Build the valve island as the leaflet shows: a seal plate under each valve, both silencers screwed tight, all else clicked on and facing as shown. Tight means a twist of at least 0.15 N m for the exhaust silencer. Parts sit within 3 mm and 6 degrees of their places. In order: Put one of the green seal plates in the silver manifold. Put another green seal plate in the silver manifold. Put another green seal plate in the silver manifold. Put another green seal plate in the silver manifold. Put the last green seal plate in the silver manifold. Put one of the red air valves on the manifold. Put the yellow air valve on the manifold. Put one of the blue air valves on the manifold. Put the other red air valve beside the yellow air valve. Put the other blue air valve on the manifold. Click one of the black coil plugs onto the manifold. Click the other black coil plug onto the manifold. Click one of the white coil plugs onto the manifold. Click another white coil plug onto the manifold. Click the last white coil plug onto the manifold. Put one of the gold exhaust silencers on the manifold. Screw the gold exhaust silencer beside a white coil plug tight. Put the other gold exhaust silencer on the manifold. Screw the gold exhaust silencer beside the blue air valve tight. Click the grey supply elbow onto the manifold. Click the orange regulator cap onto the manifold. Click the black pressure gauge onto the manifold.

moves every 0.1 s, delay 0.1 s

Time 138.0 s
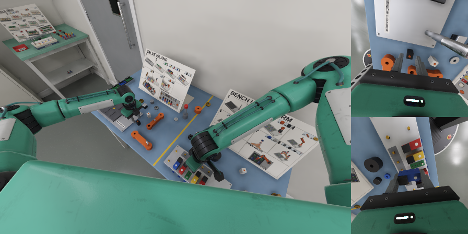C554 R520653290501600499432500427056e596557323 L438665367500600500559500581034e369587309

R489524490501491501500e482521505
R496516496
R499510498500499500500
R500504499
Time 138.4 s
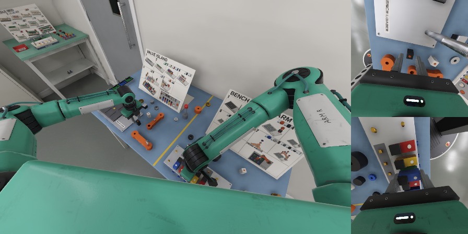C554 R516662288500600500439500421056e590564324 L438665367500600500559500581034e368587309

hold
hold
R501499499
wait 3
R502500499
hold
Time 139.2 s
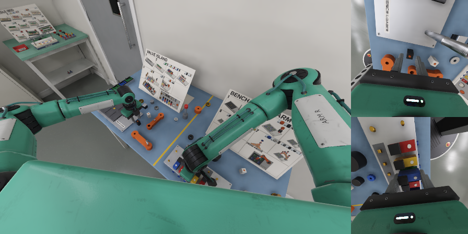C554 R516662288500600500439500421056e590564324 L438665367500600500559500581034e369587309

hold
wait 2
R501500499
hold
hold
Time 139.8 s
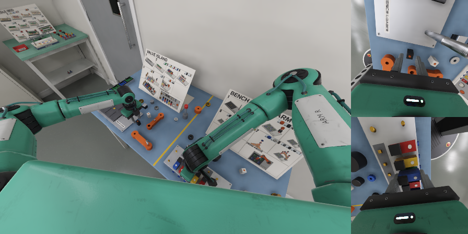C554 R517662288500600500439500421056e590564324 L438665367500600500559500581034e368587309

hold
R500499500
R500500501
R500501502
R500501501
R500502499
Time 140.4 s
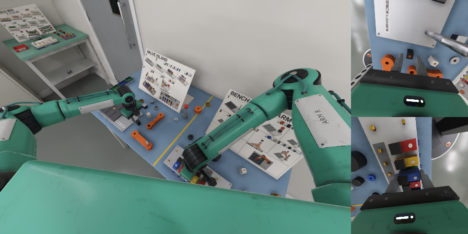C554 R517663289500600500439500421056e590564324 L438665367500600500559500581034e369587309

R500504499
R501505499
R500505499
R500506500
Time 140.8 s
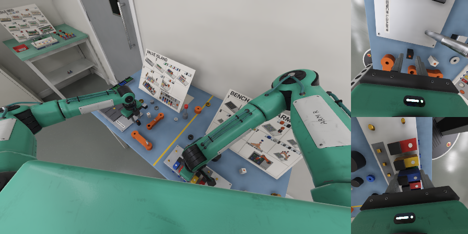C554 R516665289500600500439500421056e590566324 L438665367500600500559500581034e368587309

R500506499
R500507499
R500509499
R500509499
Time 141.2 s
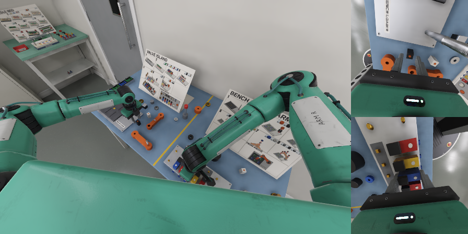C554 R516666289500600500439500421056e589567324 L438665367500600500559500581034e368587309

R501499499
R500499499
hold
hold
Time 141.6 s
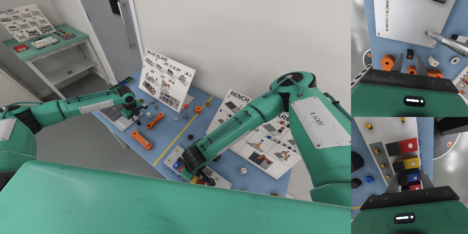C554 R516666289500600500439500421056e589567324 L438665367500600500559500581034e369587309

hold
hold
hold
R500498499
hold
hold
R501499499
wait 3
R501499499500500500515 L502506499
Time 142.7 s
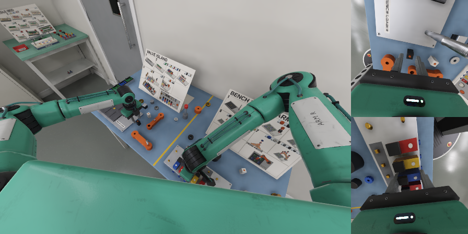C554 R516666289500600500439500421056e589567324 L438665367500600500559500581034e368587309

R500499500500500500505 L503513499500501500500
L503516498
L501514499
R501499498 L500510499
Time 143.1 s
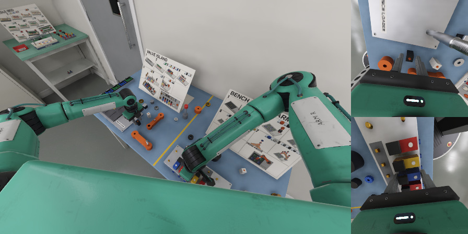C554 R516666289500600500439500421061e589567324 L439672367500600500560500580034e370590309

R501497498 L500506499500500500476
R501490499
R501482500 L501500499
R501478499
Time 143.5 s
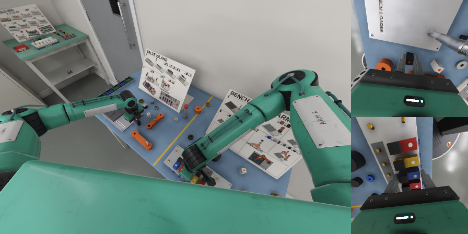C554 R516662289500600500439500421061e590564324 L439673367500600500560500580019e370591309

R501479498
R501484498
R501490499
hold
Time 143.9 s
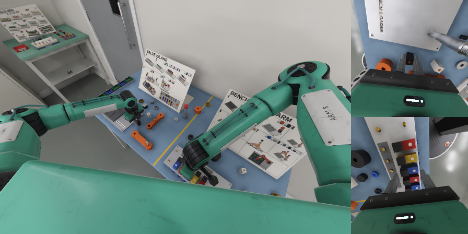C554 R516656289500600500439500421061e591559325 L439673367500600500560500580019e370591309

hold
hold
R510495503500504504473 L501489499
R521490508500509508500 L502476498501501500500
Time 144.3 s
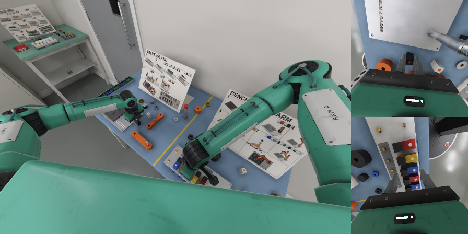C554 R518655289498600500437499422060e595558323 L439672366501600500560500580019e371590309

R535484513500515510500 L511464493501505500500
R544478517499520510500 L522461485500511501500
R551472521498523508500 L534470475500518501500e508493512
R553470523498525504500 L544484467499525500500e514499515
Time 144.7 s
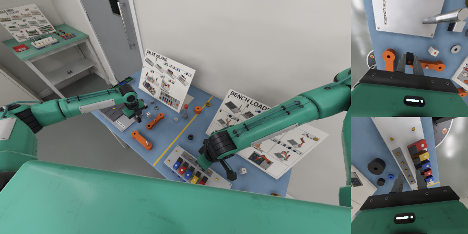C554 R535646297485599501419488442034e625550306 L447658361500600501571500570019e370586311

R552469524498526501500e558480439 L550494462499528500500e522506518
R551470524498526500500e551492437 L552497461500530500500
R552470525498526500500e541494439 L553498459500530500500
R554469526498526499500 L553498458500530500500
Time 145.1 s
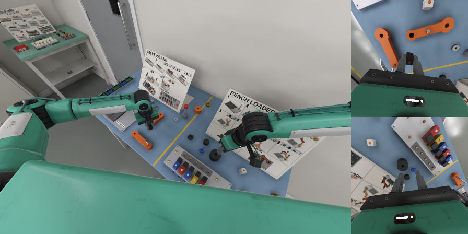C554 R557633308484599504404485477034e648544279 L469656345500600500594500533019e380589319

R554469525498526499500 L553498458500530500500
R553470524498526498500 L552498459499531500500
R553469525498526498500 L552499460499531500500e549510522
R554468527498527499500 L552500460500530499500e553509520
